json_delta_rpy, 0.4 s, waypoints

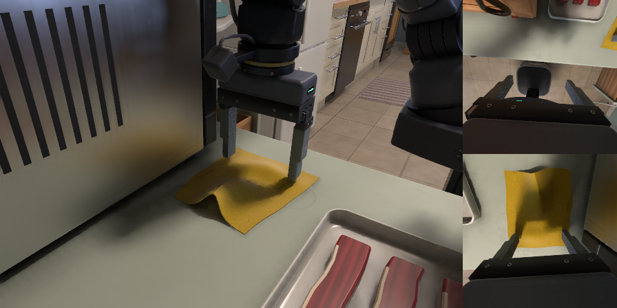R 554 -338 903, 0 0 -100, 2 -100 0, 90. L 443 -45 1055, 0 0 -100, 0 -100 0, 110. Camera 902 -153 1130, -72 -48 -49, -57 82 2

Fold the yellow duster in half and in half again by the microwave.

{"right": {"position": {"x": -1.0, "y": 0.3, "z": -10.2}, "rotation": {"roll": 0.0, "pitch": 0.1, "yaw": 0.0}}, "left": {"position": {"x": 0.2, "y": 0.0, "z": -0.2}, "rotation": {"roll": -0.1, "pitch": -0.1, "yaw": 0.0}}}
